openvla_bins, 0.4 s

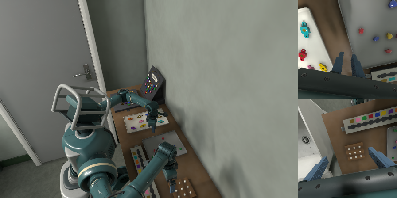R 84 371 948, 5 78 63, -31 -59 75, 110. L 34 210 1422, 5 78 63, -18 63 -76, 22. Base. Camera 1124, -5 -78 -63

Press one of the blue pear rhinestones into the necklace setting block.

128 128 128 128 128 128 255 168 166 79 127 142 138 51 128 128 128
